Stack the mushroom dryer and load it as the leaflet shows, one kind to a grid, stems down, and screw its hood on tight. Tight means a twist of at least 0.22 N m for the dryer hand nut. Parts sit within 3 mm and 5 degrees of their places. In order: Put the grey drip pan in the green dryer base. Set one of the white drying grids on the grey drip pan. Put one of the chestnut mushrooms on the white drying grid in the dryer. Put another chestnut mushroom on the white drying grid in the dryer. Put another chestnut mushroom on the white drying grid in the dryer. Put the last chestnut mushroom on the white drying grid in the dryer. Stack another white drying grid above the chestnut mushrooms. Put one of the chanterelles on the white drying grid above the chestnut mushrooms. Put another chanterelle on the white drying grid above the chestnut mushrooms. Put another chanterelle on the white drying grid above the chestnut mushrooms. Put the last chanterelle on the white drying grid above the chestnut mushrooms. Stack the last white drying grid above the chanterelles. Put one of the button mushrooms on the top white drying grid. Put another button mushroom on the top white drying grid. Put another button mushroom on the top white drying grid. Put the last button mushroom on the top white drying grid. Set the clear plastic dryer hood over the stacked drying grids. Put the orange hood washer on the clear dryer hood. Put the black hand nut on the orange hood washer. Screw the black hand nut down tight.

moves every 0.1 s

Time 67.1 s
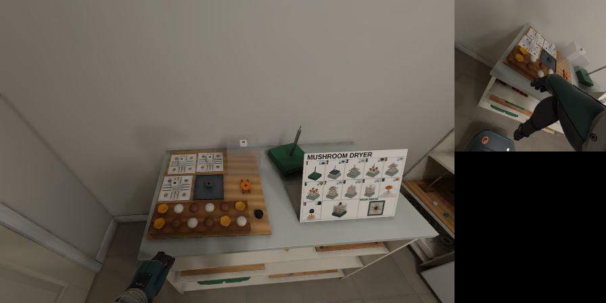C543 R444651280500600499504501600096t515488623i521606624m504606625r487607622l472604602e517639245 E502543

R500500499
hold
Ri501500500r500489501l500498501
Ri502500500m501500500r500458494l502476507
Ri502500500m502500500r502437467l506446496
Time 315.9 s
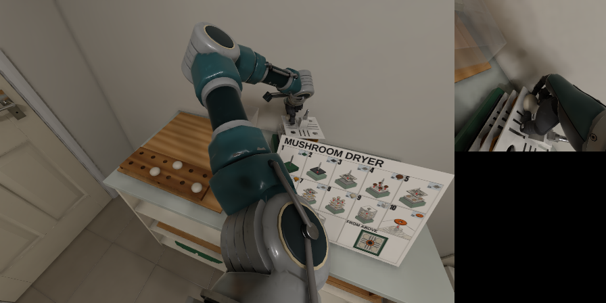C545 R562609411524597498508500600022t516521607i517572608m506544568r490541561l479541555e486530349 E432545

Rt501500500i500499500
Rt500499500i500501500
Rt499498500i499502500
Rt498497500i500503500
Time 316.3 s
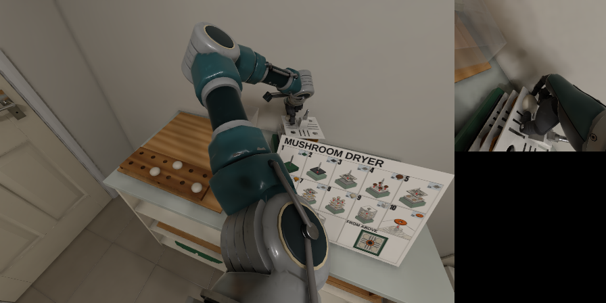C545 R562609411524597498508500600024t516520607i516573608m506544568r490541561l479541555e486530349 E432545

Rt499496500i499505499m500500502r500500502l500500502
Rm500500504
Rm500500505r500500502
Ri500501500r500500502l500500502
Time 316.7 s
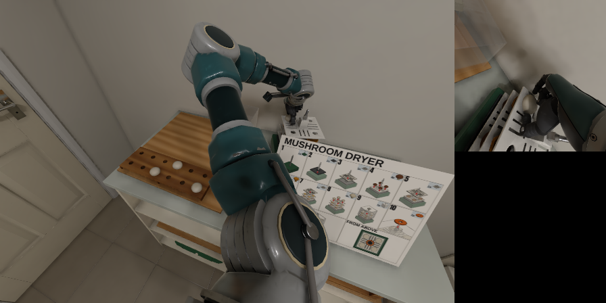C545 R562609411524597498508500600030t516516607i516578607m506544571r490541562l478540557e486530349 E432545

Rm500500502
R501497499m500500501r500500502
R501492499l500499501
R499483497500499501500
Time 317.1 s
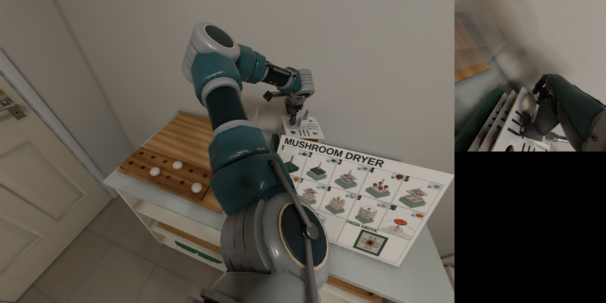C545 R562608411524597498508500600030t516516607i516578607m506544574r490541565l478540558e486530349 E432545

R497472495500498501500r500499501e498488495
R489464488499495501500l501499501e491482490
R478460477499491501500e483476484
R467462469499488502500
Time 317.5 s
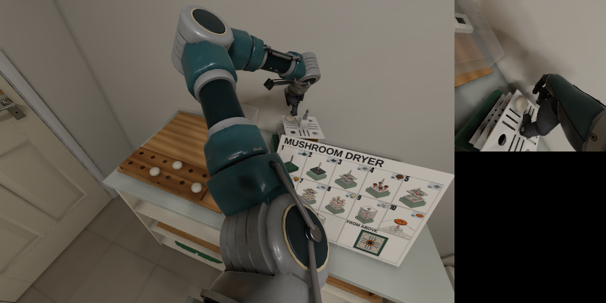C545 R557595407523597499501501600030t516516607i516578607m506544574r490540566l479539560e481522344 E432545

R462467466498487502500
R459474466498488502500
R456480467498489502500
R452486468498489502500e470485470
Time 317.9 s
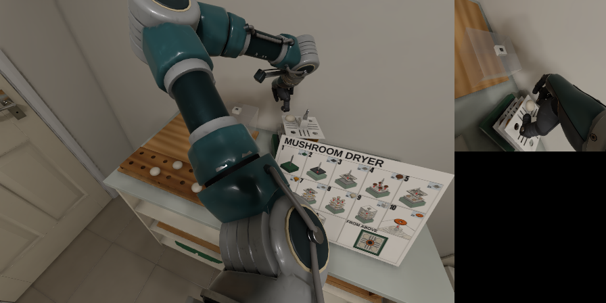C545 R543585396521598501486502599030t516516607i516578607m506544574r490540566l479539560e469513333 E432545

R450490470498488502500e470487468
R448495473498488502500e471491468
R447501476498488502500e472496469
R446506479498488502500
